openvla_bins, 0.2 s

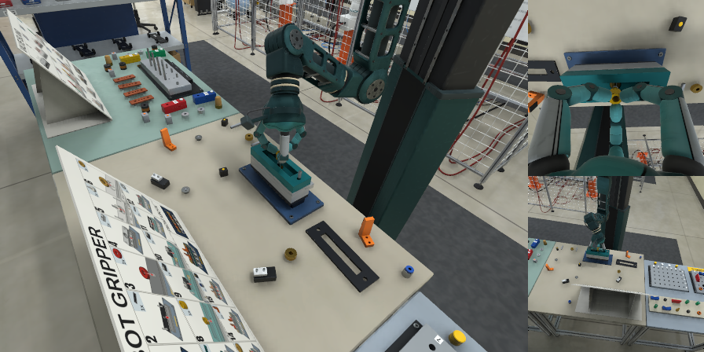R 38 -50 699, -3 73 68, -6 -68 73, 15, tips 0 -16 136, 13 8 135, -13 8 135. Base. Camera 551, 4 -73 -68

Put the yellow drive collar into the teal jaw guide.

128 133 132 127 127 129 0 128 128 128 128 128 128 128 128 128 128 128 128
